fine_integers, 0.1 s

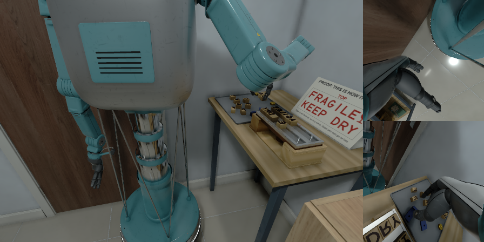R 119 -464 935, -1 0 -100, 79 61 -1, 26, tips 15 18 124, 15 76 126, 6 44 74. L -74 279 542, -82 -3 -57, -54 -29 79, 96, tips 15 12 123, 21 -106 124, 4 -106 125. Base. Camera -648 -204 1268, 85 8 -52, 8 -100 -3
11861,-46429,93466,-13796,-28173,56,2637,1514,1830,12420,1506,7581,12550,643,4355,7382,-7368,27860,54179,19162,-13975,-9738,9600,1517,1200,12309,2118,-10569,12423,408,-10623,12529,0,0,0

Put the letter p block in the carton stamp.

13682,-45433,92202,-15883,-27133,9,2631,1529,1842,12421,1506,7587,12548,641,4359,7358,-7366,27857,54177,19160,-13974,-9739,9600,1517,1195,12311,2120,-10564,12425,409,-10618,12530,-4,3,0
